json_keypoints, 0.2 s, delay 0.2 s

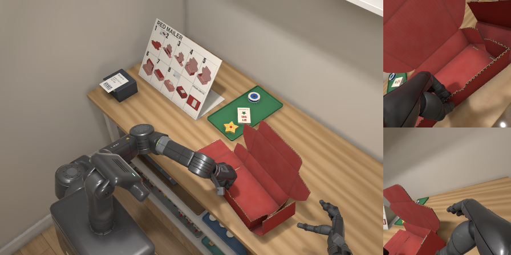R 596 -340 963, 4 88 -46, 100 -2 5, 96, tips 15 -12 123, 21 102 126, 4 107 125, -12 107 122, -28 104 102. L 495 -44 856, -7 1 -100, -97 24 7, 0, tips 16 -37 124, 22 -50 126, 4 -50 125, -12 -48 122, -27 -49 109. Base. Camera -24 -469 2045, 41 48 -78, 75 -66 -1
{"right": {"points": [591.5, -445.8, 1019.2, 538.4, -338.3, 960.9, 654.3, -340.8, 966.1], "thumb": [14.8, -11.8, 122.9], "index": [20.8, 101.6, 125.5], "middle": [3.7, 106.5, 125.2], "ring": [-12.3, 107.1, 121.8], "little": [-28.3, 104.0, 102.1]}, "left": {"points": [503.6, -45.0, 975.9, 485.8, -41.3, 856.8, 505.1, -46.1, 855.5], "thumb": [15.6, -37.2, 124.1], "index": [21.9, -50.2, 125.6], "middle": [4.2, -49.7, 124.9], "ring": [-12.2, -47.7, 121.8], "little": [-27.2, -49.0, 109.3]}, "base": [0.0, 0.0, 0.000]}

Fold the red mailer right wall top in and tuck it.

{"right": {"points": [594.7, -424.7, 1024.6, 541.5, -317.3, 966.3, 657.4, -319.8, 971.5], "thumb": [15.3, -11.4, 123.1], "index": [21.0, 105.4, 124.3], "middle": [3.6, 106.8, 125.6], "ring": [-12.2, 106.4, 121.6], "little": [-28.2, 104.1, 102.0]}, "left": {"points": [503.6, -45.1, 973.8, 485.3, -41.2, 854.8, 505.2, -46.2, 853.4], "thumb": [15.8, -58.5, 115.8], "index": [20.4, -41.0, 122.5], "middle": [4.7, -46.4, 123.0], "ring": [-11.6, -45.0, 120.6], "little": [-27.1, -48.9, 109.3]}, "base": [0.0, 0.1, 0.000]}
